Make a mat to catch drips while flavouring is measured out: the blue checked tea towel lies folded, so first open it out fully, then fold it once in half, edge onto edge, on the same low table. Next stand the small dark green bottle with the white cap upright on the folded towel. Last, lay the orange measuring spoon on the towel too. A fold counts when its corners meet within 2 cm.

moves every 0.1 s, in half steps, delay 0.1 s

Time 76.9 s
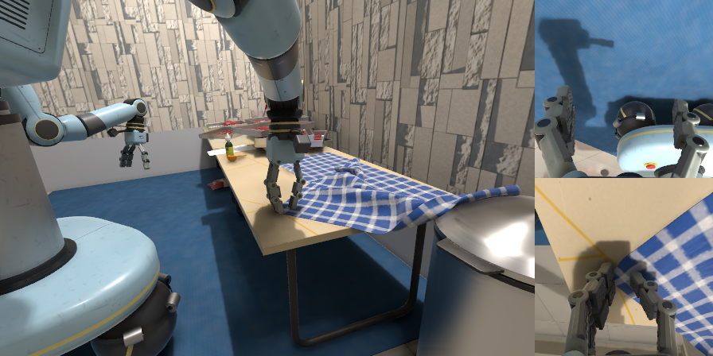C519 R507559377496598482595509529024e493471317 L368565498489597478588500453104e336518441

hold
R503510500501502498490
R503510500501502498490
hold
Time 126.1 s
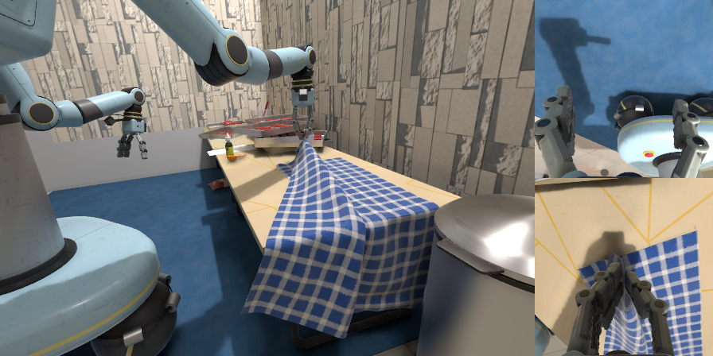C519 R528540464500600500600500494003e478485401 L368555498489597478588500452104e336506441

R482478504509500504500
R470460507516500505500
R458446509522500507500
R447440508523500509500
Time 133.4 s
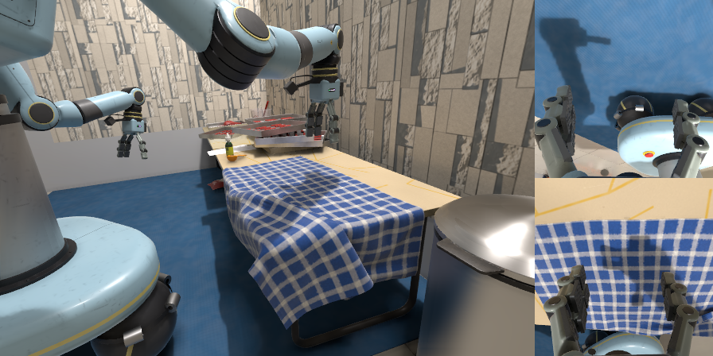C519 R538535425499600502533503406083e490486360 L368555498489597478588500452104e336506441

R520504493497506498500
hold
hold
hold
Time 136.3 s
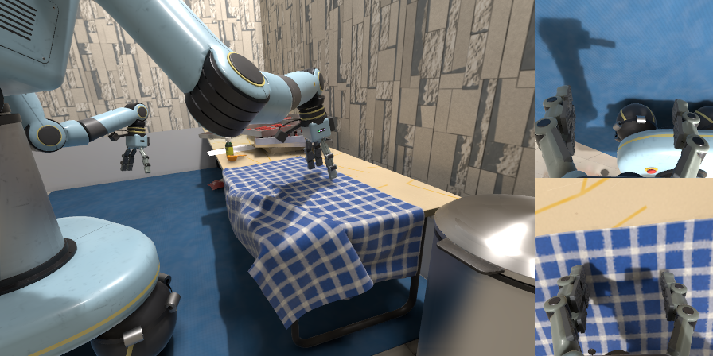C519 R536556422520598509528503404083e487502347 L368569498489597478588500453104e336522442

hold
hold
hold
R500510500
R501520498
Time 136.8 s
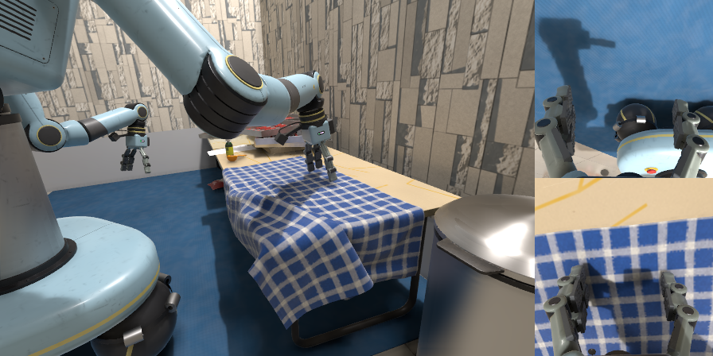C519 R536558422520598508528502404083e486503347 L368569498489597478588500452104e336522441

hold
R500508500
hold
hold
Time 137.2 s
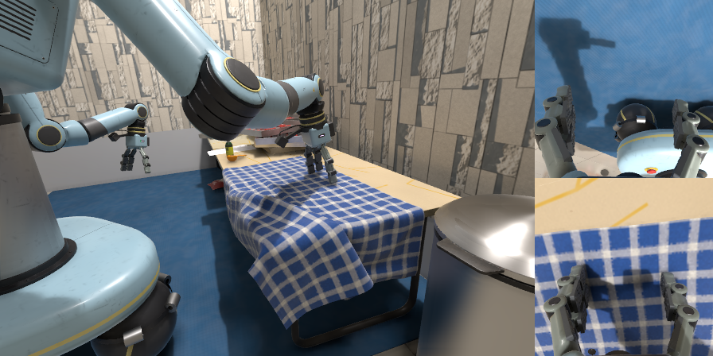C519 R536560422520598508529502404083e485504348 L368569498489597478588500453104e336522441

R507508500
R516506505501502498500
R528506509
R538506513500502500500
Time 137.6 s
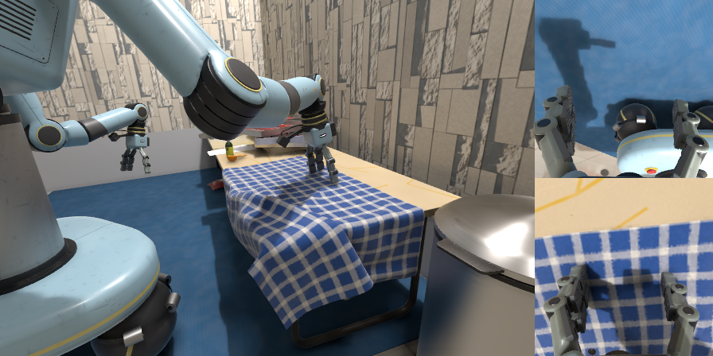C519 R537560422520598508528502404083e486504349 L368569498489597478588500453104e336522441

R544506515500504500500
R545506516
R547506514
R547506514501502498500
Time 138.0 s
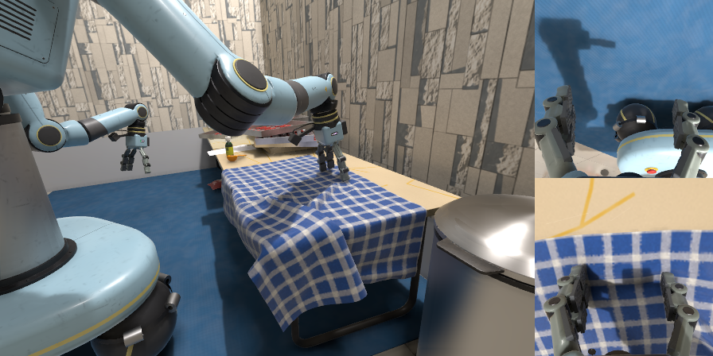C519 R544560425520598508526502404083e488503356 L368569498489597478588500452104e336522441

R544506515501504498500
R544506515
R545506516501502498500
R545506516501504498500
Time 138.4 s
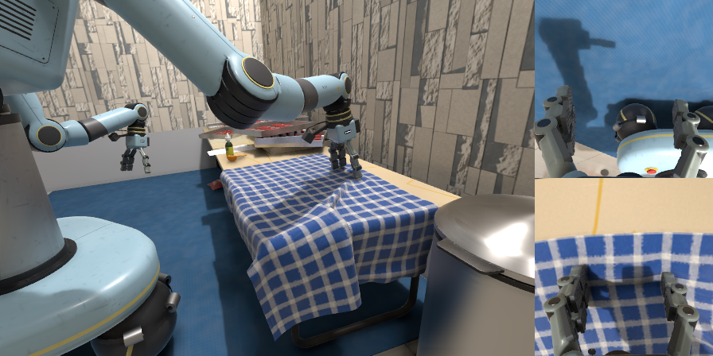C519 R554560428520598508525502403083e491502364 L368569498489597478588500452104e336522441

R545506516
R544506515500502500500
R536506512500502500500
R526506509501502498500
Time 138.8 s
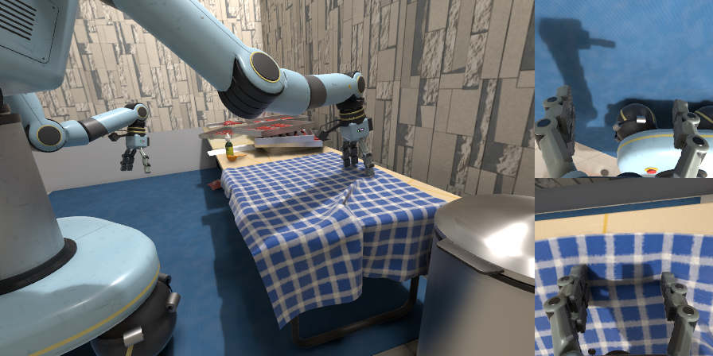C519 R564560431520598507523502403083e494499374 L368569498489597478588500452104e336522441

R514506505
R506506502
hold
hold
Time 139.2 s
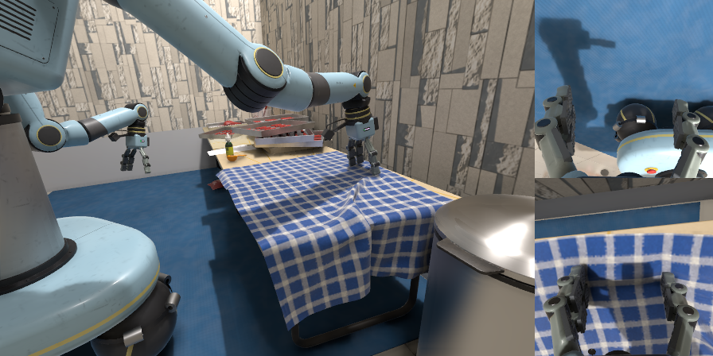C519 R568560433521598507522502402083e495497378 L368569498489597478588500452104e336522441

hold
hold
hold
hold
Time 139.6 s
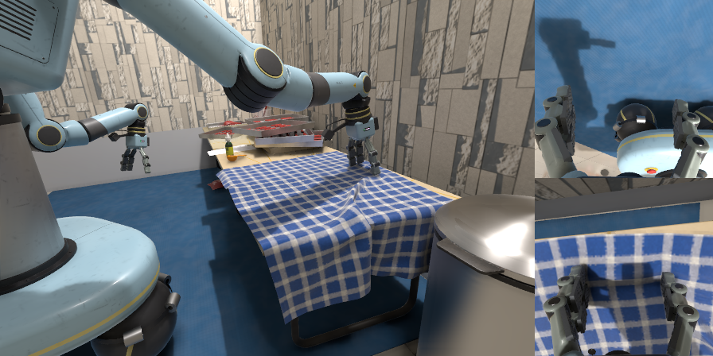C519 R568560433521598507522502402083e495497378 L368569498489597478588500453104e336522441

hold
hold
hold
hold
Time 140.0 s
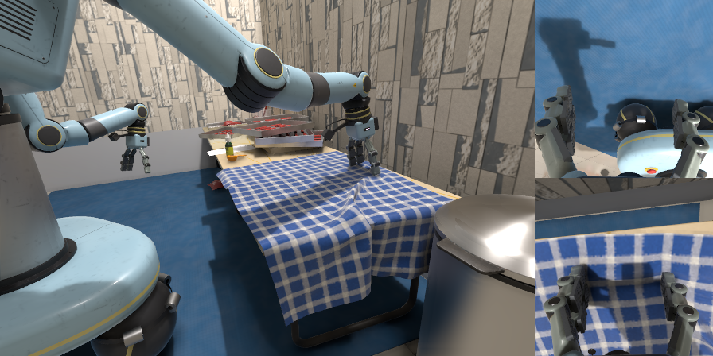C519 R568560433521598507522502402083e495497378 L368569498489597478588500453104e336522441

hold
hold
hold
hold
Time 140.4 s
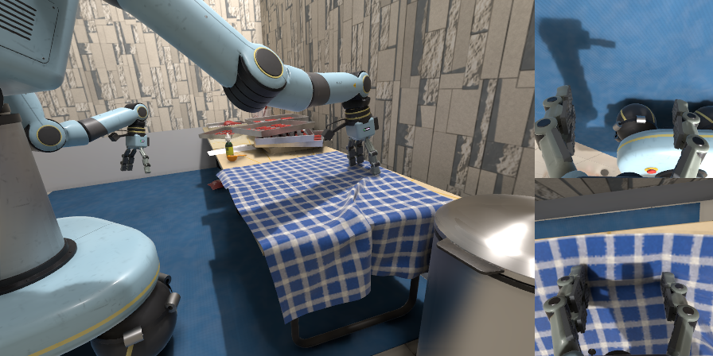C519 R568560433521598507522502402083e495497378 L368569498489597478588500453104e336522441

hold
hold
R500500500
R497492498
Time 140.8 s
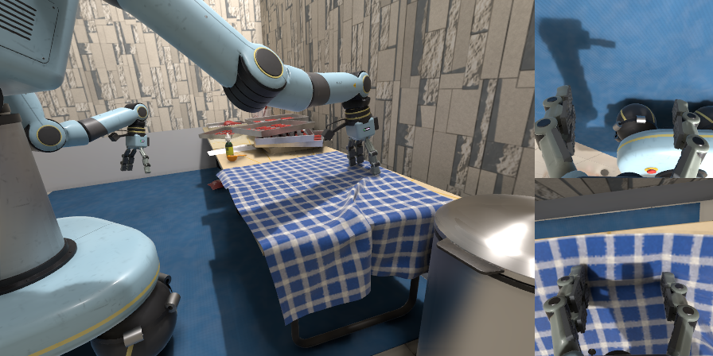C519 R568560433521598507522502402083e495497378 L368569498489597478588500453104e336522441

R482472494
R464454491500498500500
R452460497499488502500
R451476506498478503500
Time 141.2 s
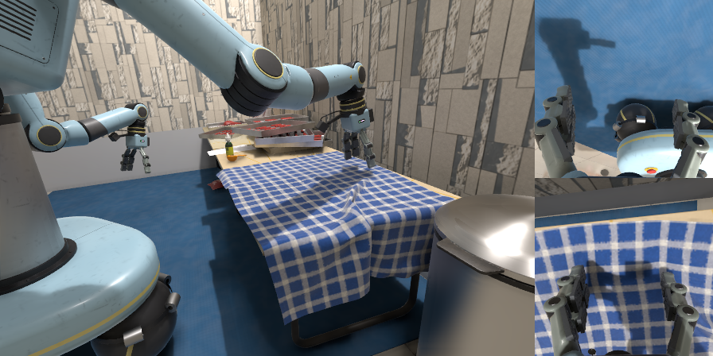C519 R564554432521597507522502403083e495498372 L368569498489597478588500452104e336522442

R453492517495468504500
R458500524495464504500
R460504528495462504500
R463504527495462504500
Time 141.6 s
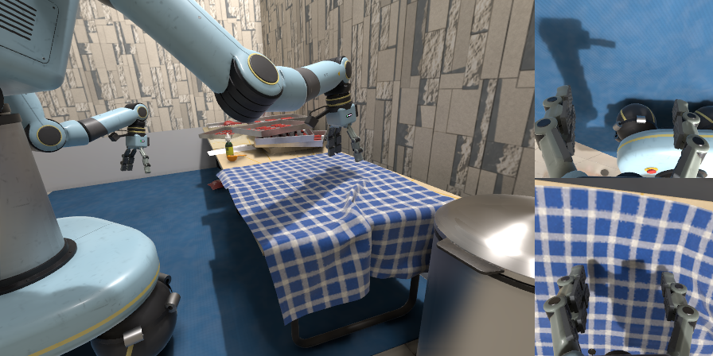C519 R554551435518598509542500409083e493500369 L368569498489597478588500453104e336522442

R463504527495462504500
R462504524495462504500
R461504526495462504500
R462504524493462502500
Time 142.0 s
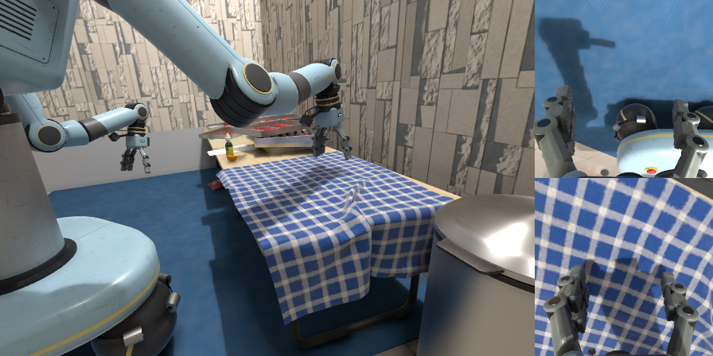C519 R545551441512599509568498427083e490503373 L368569498489597478588500452104e336522441

R461504526493462502500
R464504526495462504500
R464504526495464504500
R462504524495464504500
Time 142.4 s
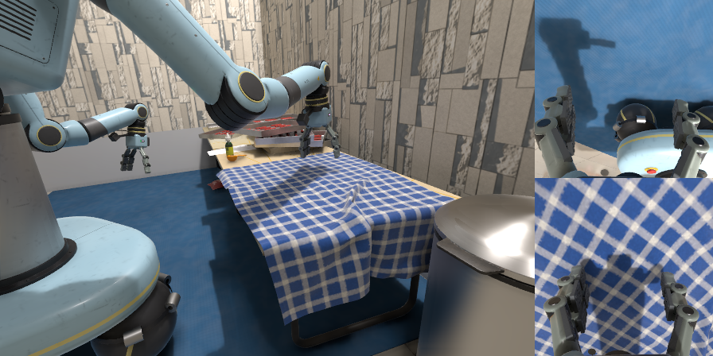C519 R537552446508599507586497449083e486505378 L368569498489597478588500452104e336522441

R461504526495462504500
R461504526495462504500
R461504526495462504500
R464504526494462501500
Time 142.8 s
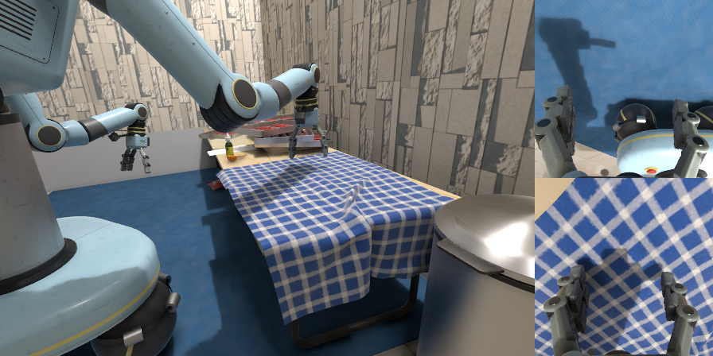C519 R529552452503600504597498475083e482507384 L368569498489597478588500452104e336522441

R462504524493462502500
R462504524495464504500
R469512522496470502500
R475522517496476502500
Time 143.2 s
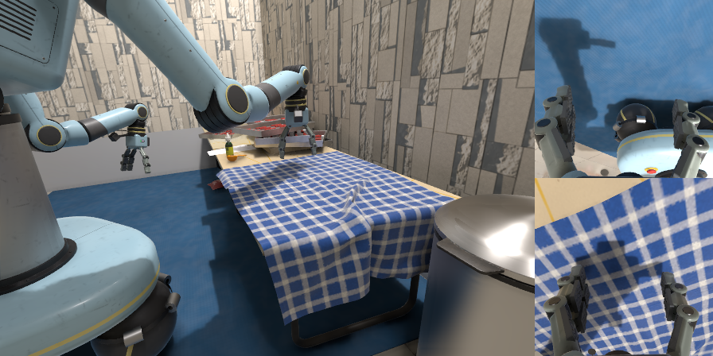C519 R522553456501600501600499500083e477508391 L368569498489597478588500452104e336522441

R486534509499486502500
R495538504
R498534499500500500500
R502522501
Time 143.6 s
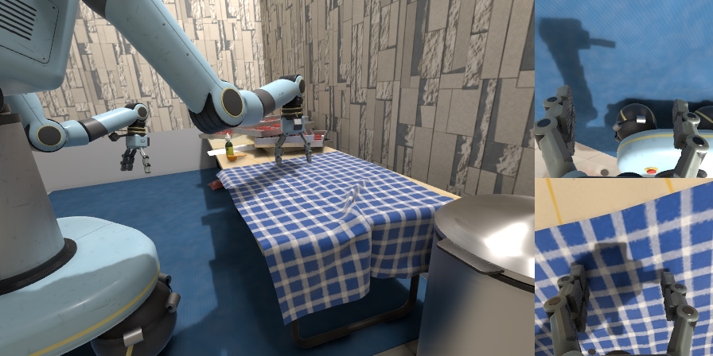C519 R518560459500600500599500511083e474509394 L368569498489597478588500452104e336522441

R500510510 L500502500
R500510520
R499510532500502500500
R499510539500504500500
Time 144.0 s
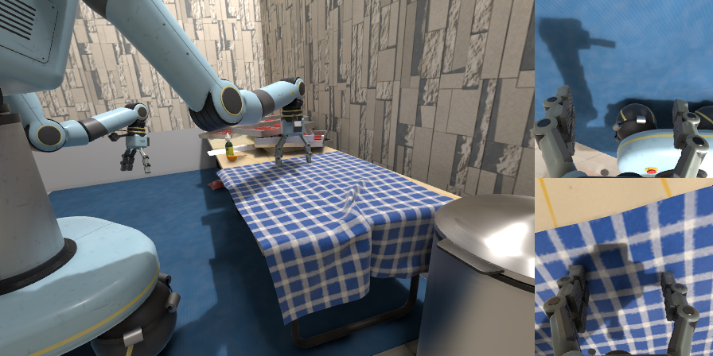C519 R519561462500600499599500511083e473509396 L368569498489597478588500452104e336522441

R496510542
R498510540
R498510536500502500500
R499508529
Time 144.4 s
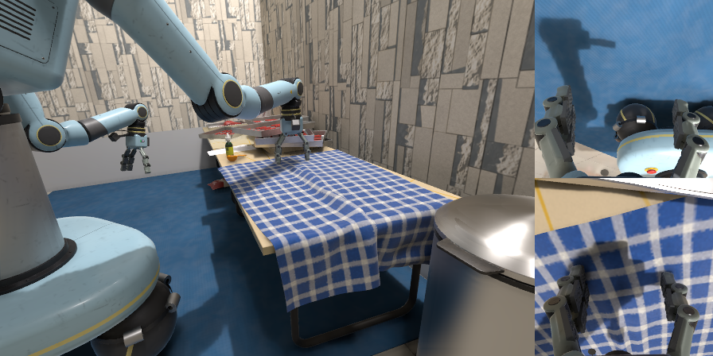C519 R519561470500600499600500510083e473505404 L368569498489597478588500452104e336522441

R497502518
R498492506
R500468500
R502442501
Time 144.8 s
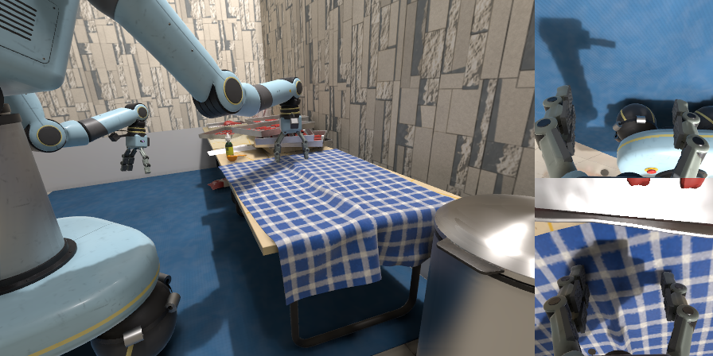C519 R518560473500600499600500509083e473503408 L368570498489597478588500453104e336522441

R500426500
R500424500
R500436500
R500454500
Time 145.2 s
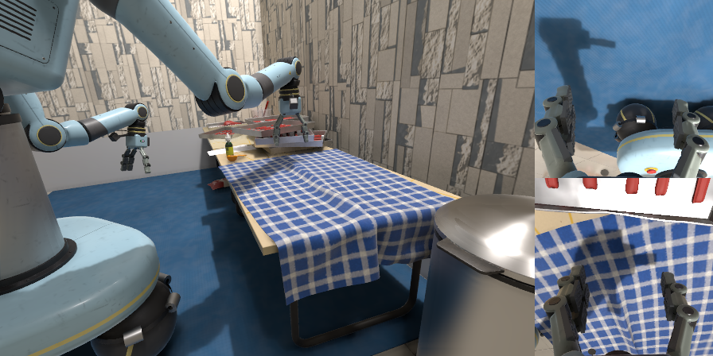C519 R518544473500600500600500509083e474502408 L368569498489597478588500452104e337522442

R500476500
hold
hold
hold
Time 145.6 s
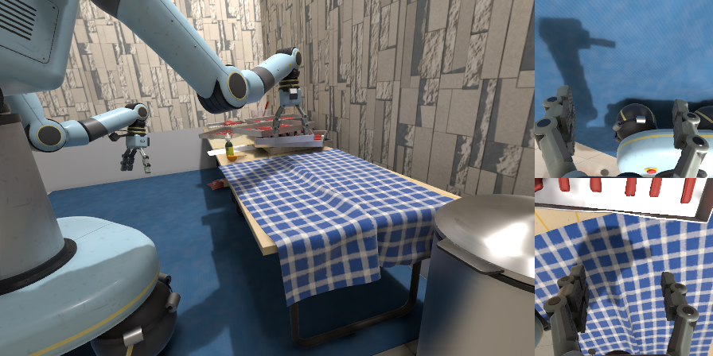C519 R518539473500600499600500509083e475501409 L368569498489597478588500452104e337522442

hold
hold
hold
hold
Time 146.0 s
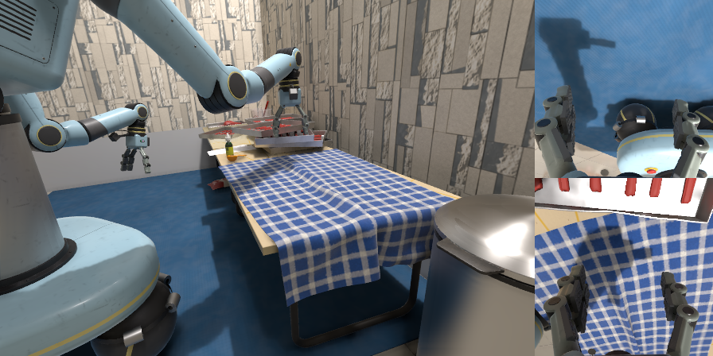C519 R518539473500600499600500509083e475501409 L368569498489597478588500452104e336522441

hold
R502502497500502500500
R510504483503508500500
R522508464503516500500
R537512443504526498500
R547512430504532498500
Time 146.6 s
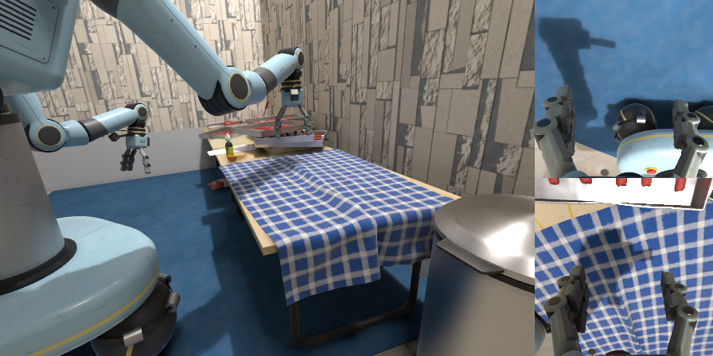C519 R521540469500600500600500503083e477502405 L368569498489597478588500452104e336522442

R551514421504536498500
R551514421504538498500
R552516419504538498500
R554514420504536498500
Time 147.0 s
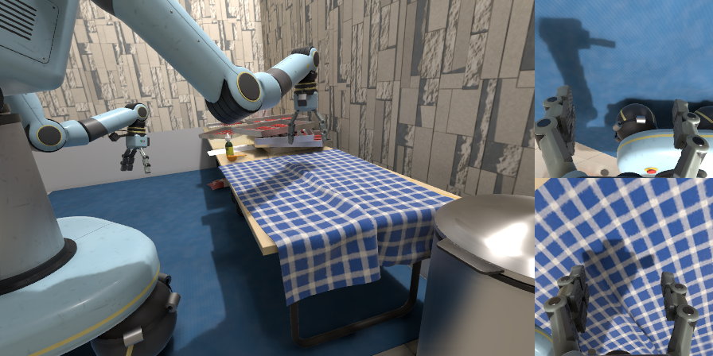C519 R530542456502600503598498481083e485504389 L368569498489597478588500453104e336522442

R554514420504536498500
R551514421504536498500
R551514421504536498500
R551514421504536498500
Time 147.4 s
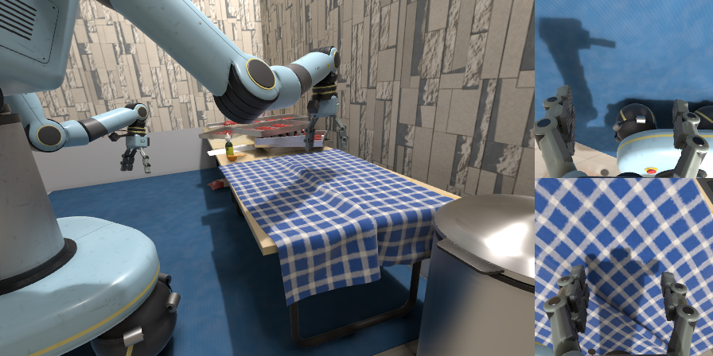C519 R542545437506600505587498452083e492501371 L368569498489597478588500453104e336522442

R551514421504536498500
R552516419504536498500
R552514419504538498500
R552514419505538496500
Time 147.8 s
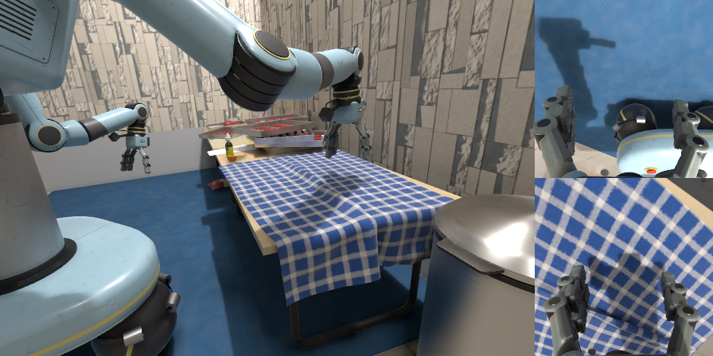C519 R552547422508599506574498432083e498494355 L368569498489597478588500453104e336522442

R551514421505536496500
R551514421504536498500
R552514422504536498500
R551516424504536498500
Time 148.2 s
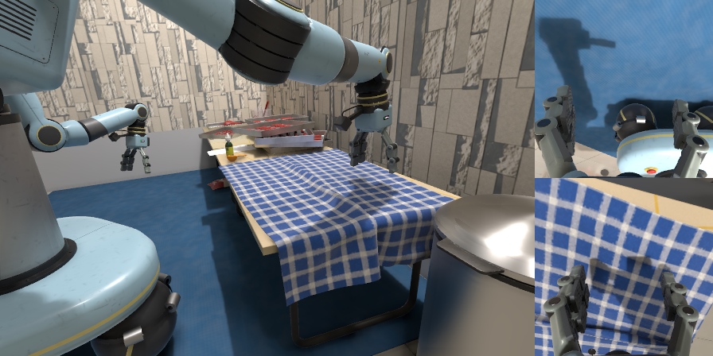C519 R563550405512599507552500415083e502485343 L368569498489597478588500453104e336522442

R541522438504528498500
R528530456501520498500
R514538478
R505540494
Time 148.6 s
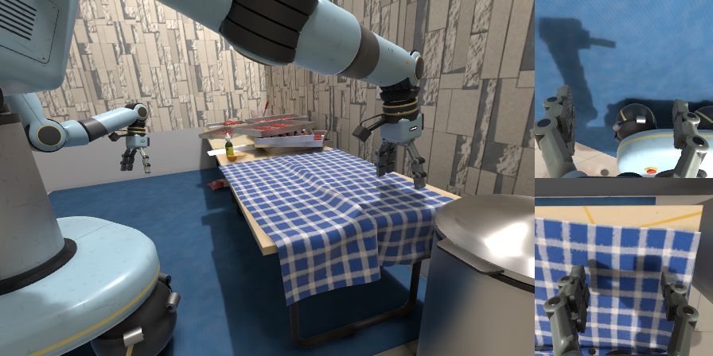C519 R573554391515599507531502405083e503481340 L368569498489597478588500453104e336522442

R502530501
R500518503
R509514504501498498500
R520512507501496498500
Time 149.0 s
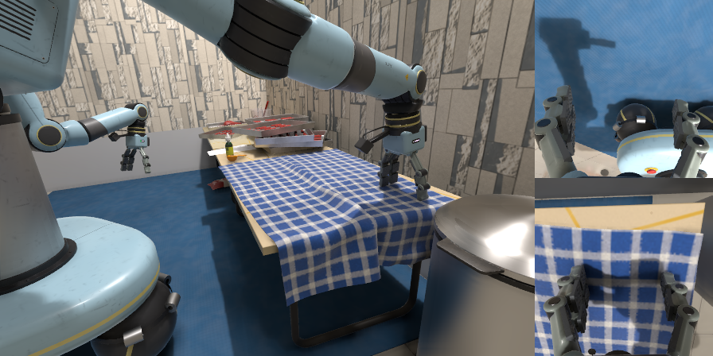C519 R574560389515599506529501404083e501485343 L368569498489597478588500452104e336522442

R530512510500494500500
R536512512500494500500
R530512510
R518508506501496498500
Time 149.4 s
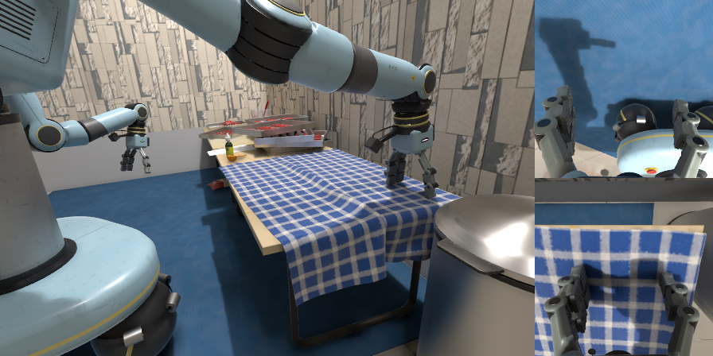C519 R580560390515599507532502405082e503486351 L368569498489597478588500453104e336522441

R509500504
R503486502
R502460501
R500438500
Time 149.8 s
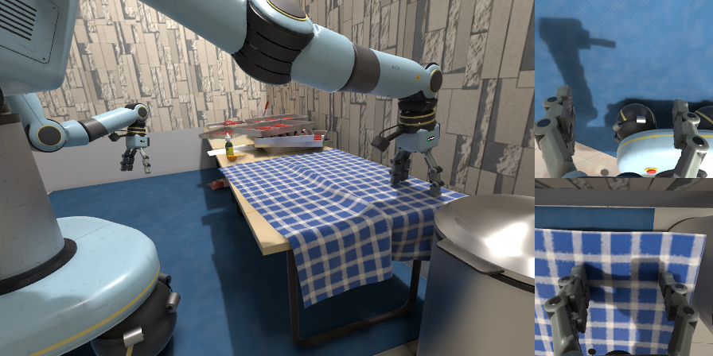C519 R582559391515599508533502406082e504486353 L368570498489597478588500452104e336522441

R500442500
R500458500
R500478500
hold
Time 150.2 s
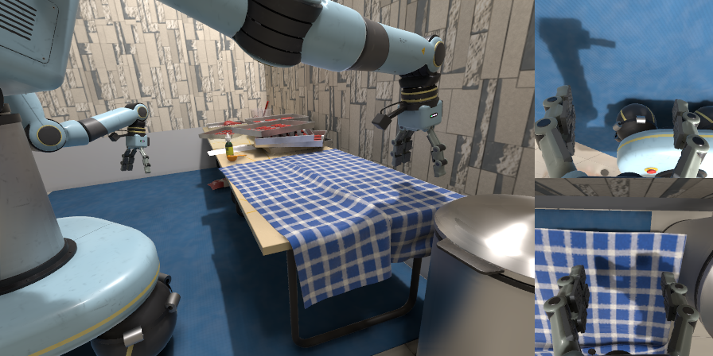C519 R583547391516598508534502406083e506480347 L368569498489597478588500453104e336522442

hold
R500502500
hold
hold
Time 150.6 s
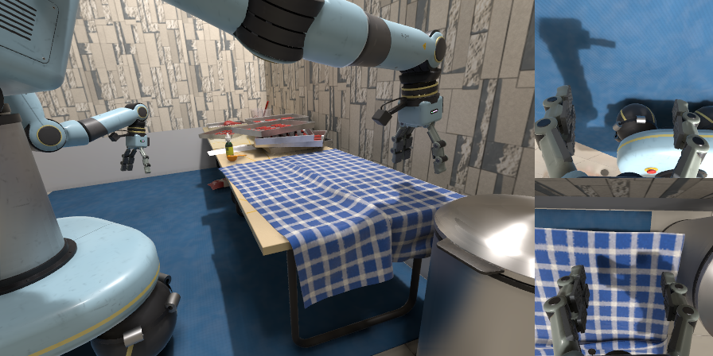C519 R582546392516598508534502406083e506480346 L368569498489597478588500453104e336522442

hold
hold
hold
hold
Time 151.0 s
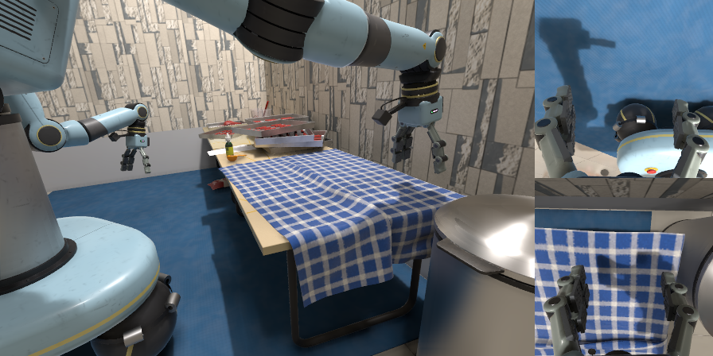C519 R582546392516598508534502406083e506480347 L368569498489597478588500452104e336522442

hold
hold
hold
hold
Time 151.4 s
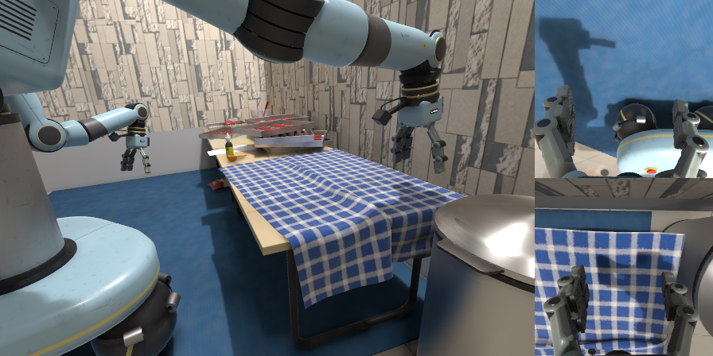C519 R582546392516598508534502406083e506480347 L368569498489597478588500452104e336522442

hold
R494502495497492500497
R488502493495484504495
R480504490492476504500
R474504488491468506500
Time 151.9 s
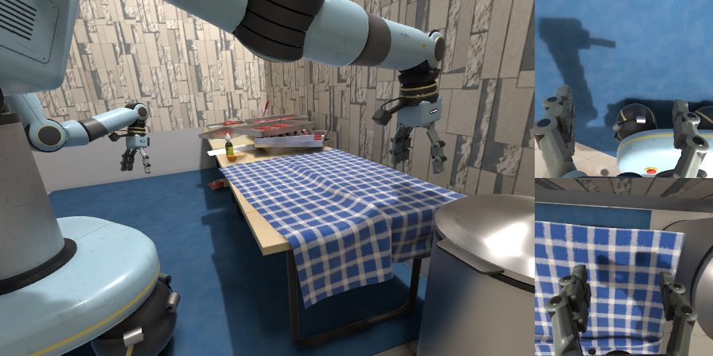C519 R581546391514599507539501408078e506479346 L368569498489597478588500452104e336522442

R471504486491464506500
R472504487491464506495
R473506485490466507500
R471506486490466507500
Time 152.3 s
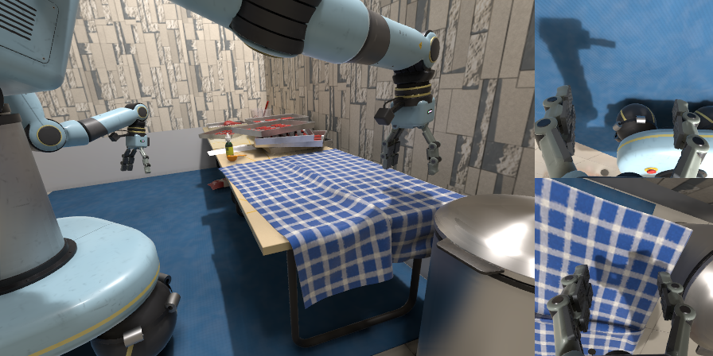C519 R576547388509600503560496420073e505478342 L368569498489597478588500453104e336522442

R471506486490464507500
R471504486491464506495
R473504485491466506500
R473504485488466506500
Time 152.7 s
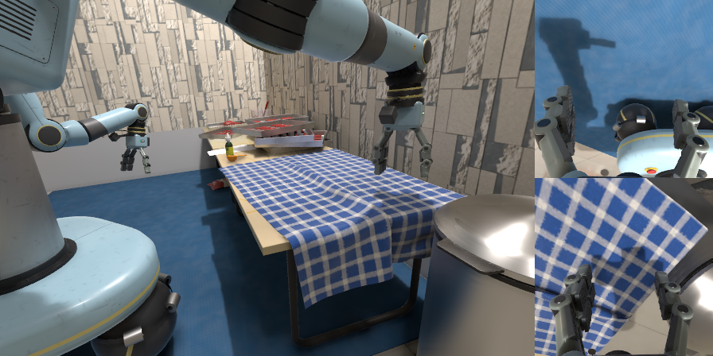C519 R569548385505600497579494439068e505477339 L368569498489597478588500453104e336522442

R471504486488464506500
R472506484491464506495
R472504484491466506500
R473504485490466507500
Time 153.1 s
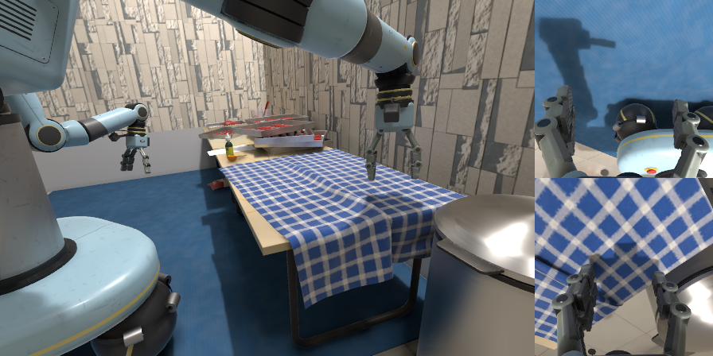C519 R564548382503599490592494463063e504476336 L368569498489597478588500453104e336522442

R473504485490464507500
R473504485490464507495
R472504484491466506500
R472504487491466506500
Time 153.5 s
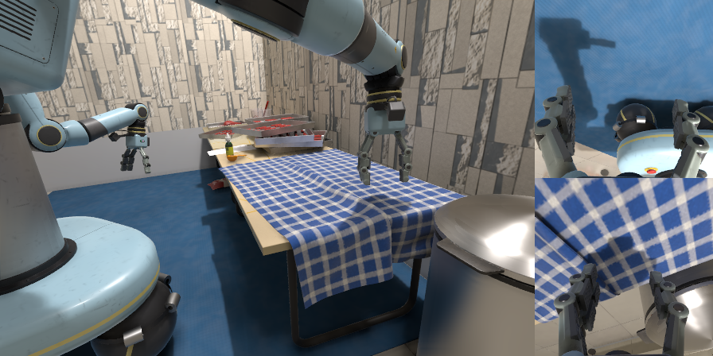C519 R558549379501598482599496488058e504475333 L368569498489597478588500453104e336522441

R473504485490466507500
R473506485490466507497
R473510485491468506500
R472516487492472504500
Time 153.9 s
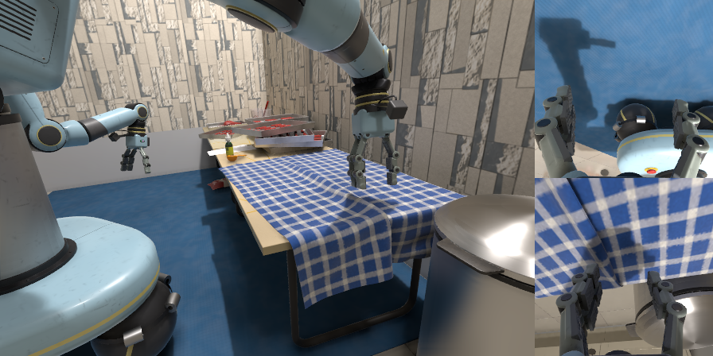C519 R552549376502597475599501514055e503473330 L368569498489597478588500453104e336522442

R473526490496484502500
R473538493499494502500
R479540495
R485534497
